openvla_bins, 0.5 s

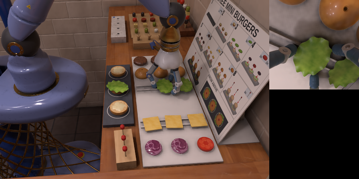R 113 -18 805, 2 76 65, 100 -3 1, 66, tips 0 -41 147, 36 21 147, -35 21 147. Base. Camera 1435, -2 -76 -65

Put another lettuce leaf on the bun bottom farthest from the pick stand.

128 123 124 128 128 128 86 128 129 128 126 127 128 130 127 128 128 128 128
